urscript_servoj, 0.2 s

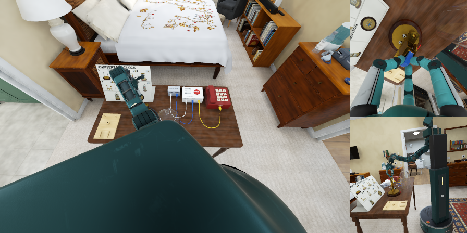R joints -96 55 54 -14 -74 -159, 39 608 246, 0 -6 -100, -26 -96 6, 12, tips 0 -18 153, 11 6 151, -11 6 152. Torso joints 746. Base. Head 64 60. Camera 59 59 844, 22 45 -87, 90 -44 0
servoj([-1.6780, 0.9512, 0.9403, -0.2427, -1.2961, -2.7787])
rq_move(235)
set_thumb([0.000, -0.018, 0.153])
set_index([0.011, 0.006, 0.151])
set_middle([-0.011, 0.006, 0.152])
set_torso([0.746])
set_base([0.000, 0.000, 0.0000])
set_head([1.1180, 1.0478])

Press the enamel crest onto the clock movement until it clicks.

servoj([-1.6756, 0.9524, 0.9212, -0.2426, -1.2802, -2.7766])
rq_move(255)
set_thumb([0.000, -0.001, 0.145])
set_index([0.009, 0.000, 0.149])
set_middle([-0.004, -0.005, 0.146])
set_base([0.000, 0.000, -0.0001])
